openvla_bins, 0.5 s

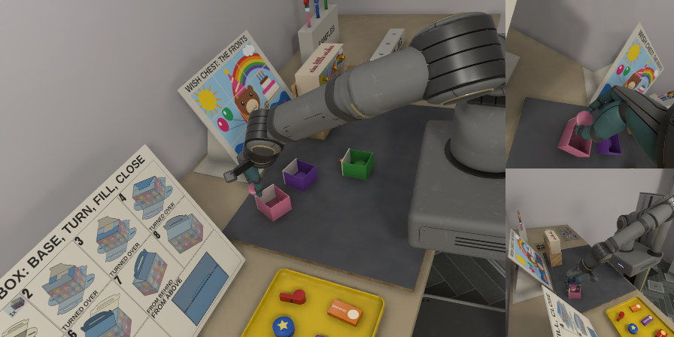R 4 37 917, 19 77 61, -39 -51 77, 14, tips 13 20 105, 13 58 105, 5 37 55. Base. Camera 677, -19 -77 -61

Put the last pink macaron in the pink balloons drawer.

141 121 131 140 177 167 0 128 128 128 128 128 128 128 128 128 128 128 128
